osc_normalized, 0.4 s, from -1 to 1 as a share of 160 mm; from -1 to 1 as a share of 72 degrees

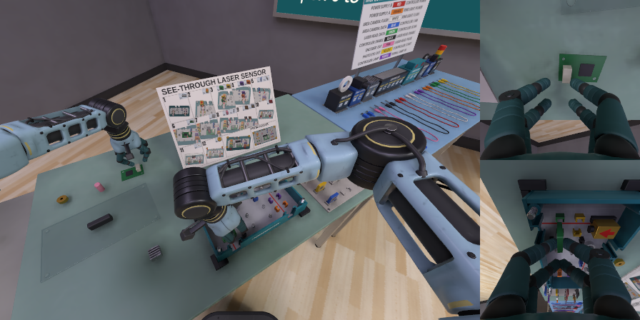R 346 17 72, 17 -28 -95, 86 52 1, 2, tips 19 -9 131, 19 9 131, -19 5 130, -19 -5 130. L 614 383 45, 18 10 -98, -49 87 0, 28, tips 18 22 131, 19 -22 131, -19 -21 131, -19 22 131. Base. Head 0 47. Camera 134 2 549, 68 0 -73, 0 -100 0

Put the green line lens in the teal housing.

[0.001, -0.012, -0.010, 0.000, 0.000, 0.000, 1.00, 0.000, 0.000, 0.000, 0.000, 0.000, 0.000, 0.000, 0.000, 0.000, 0.000, 0.000, 0.000, -0.004, -0.010, -0.001, 0.000, 0.000, 0.000, 0.51, 0.000, 0.000, 0.000, 0.000, 0.000, 0.000, 0.000, 0.000, 0.000, 0.000, 0.000, 0.000, 0.000, 0.000, 0.000, 0.000, 0.000]
